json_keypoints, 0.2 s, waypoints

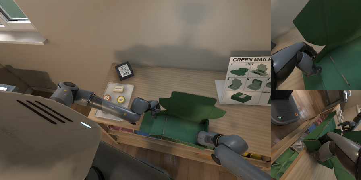R 420 -257 815, 48 -14 -87, -17 95 -25, 3, tips 20 41 122, 25 62 123, 6 59 124, -14 43 57. L 447 42 832, -17 -28 -94, -97 -11 21, 34, tips 17 -21 123, 26 -71 124, 6 -72 125, -13 -40 67. Base. Camera 112 -113 1649, 45 36 -82, 44 -89 -15
{"right": {"points": [362.7, -240.2, 919.3, 422.0, -268.5, 818.2, 418.2, -246.2, 812.4], "thumb": [19.7, 40.7, 122.2], "index": [24.9, 61.7, 122.8], "middle": [5.6, 59.5, 123.6], "ring": [-13.6, 43.1, 56.9]}, "left": {"points": [467.5, 76.6, 945.4, 421.3, 39.4, 837.7, 473.4, 45.4, 826.6], "thumb": [17.1, -21.4, 123.1], "index": [25.7, -71.0, 124.4], "middle": [5.6, -71.8, 124.8], "ring": [-13.1, -40.3, 66.7]}, "base": [0.0, 0.0, 0.000]}

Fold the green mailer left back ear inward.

{"right": {"points": [362.8, -239.8, 924.0, 421.9, -267.0, 822.7, 418.6, -247.9, 817.7], "thumb": [23.0, 75.1, 102.2], "index": [24.0, 46.9, 117.0], "middle": [5.6, 41.9, 114.2], "ring": [-13.6, 42.5, 57.6]}, "left": {"points": [465.9, 69.7, 946.0, 420.3, 30.8, 838.7, 472.3, 37.6, 827.5], "thumb": [17.2, -20.7, 123.9], "index": [25.8, -70.1, 124.3], "middle": [5.6, -72.0, 124.8], "ring": [-13.1, -40.3, 66.8]}}
